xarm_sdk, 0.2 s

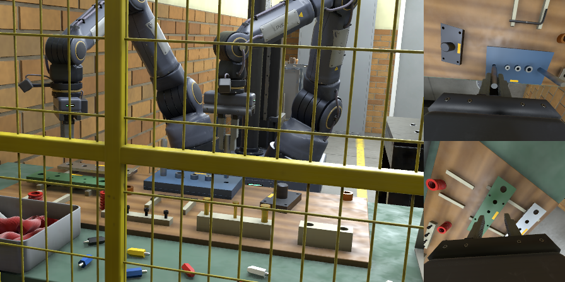R 493 -328 104, 0 0 -100, -79 -61 0, 44. L 390 26 125, 0 0 -100, 0 -100 0, 15. Base. Camera 1566 296 376, -95 -25 -20, -26 96 4
right.set_servo_cartesian([493.1, -327.6, 103.8, -179.9, -0.1, -52.3])
right.set_gripper_position(341)
left.set_servo_cartesian([389.9, 25.5, 124.9, 179.9, 0.0, 0.2])
left.set_gripper_position(118)
base.move(0.0, 0.0, 0.0)

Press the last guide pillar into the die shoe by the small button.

right.set_servo_cartesian([493.0, -327.7, 103.8, -179.9, -0.1, -52.3])
left.set_servo_cartesian([391.2, 26.6, 124.4, 179.9, 0.1, 0.2])
left.set_gripper_position(2)
base.move(0.1, 0.0, 0.0)
